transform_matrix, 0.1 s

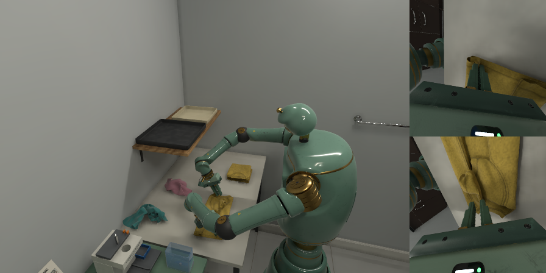R 486 -95 66, -46 0 -89, 89 0 -46, 12. L 428 156 21, -57 0 -82, 82 0 -57, 2. Base. Camera 170 1057 1010, 29 -85 -43, -95 -30 -3
right matrix: -0.001 0.885 -0.465 0.486 1.000 -0.001 -0.003 -0.095 -0.003 -0.465 -0.885 0.066; gripper: 0.012
left matrix: 0.003 0.820 -0.572 0.428 1.000 -0.004 -0.001 0.156 -0.003 -0.572 -0.820 0.021; gripper: 0.002
base: 0.000 0.000 0.000

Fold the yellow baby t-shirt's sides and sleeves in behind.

right matrix: -0.001 0.924 -0.381 0.475 1.000 0.001 0.000 -0.095 0.000 -0.381 -0.924 0.078; gripper: 0.009
left gripper: 0.004
